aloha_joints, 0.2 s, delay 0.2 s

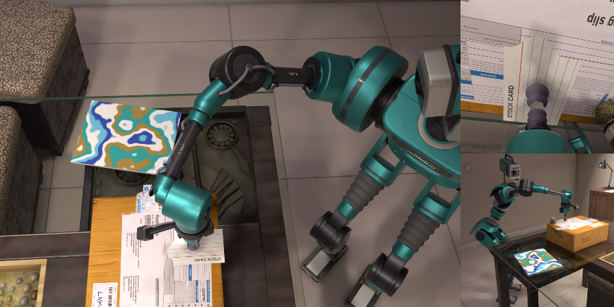R joints -31 141 44 68 -59 75 -141, 553 -255 133, 0 0 -100, -38 -92 0, 0. Torso joints 329. Camera 846 44 1158, -43 -32 -85, -65 76 4
[-0.545, 2.468, 0.776, 1.181, -1.030, 1.305, -2.466, 0.00, 0.329]

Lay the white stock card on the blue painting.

[-0.566, 2.464, 0.769, 1.186, -1.034, 1.276, -2.466, 0.00, 0.329]
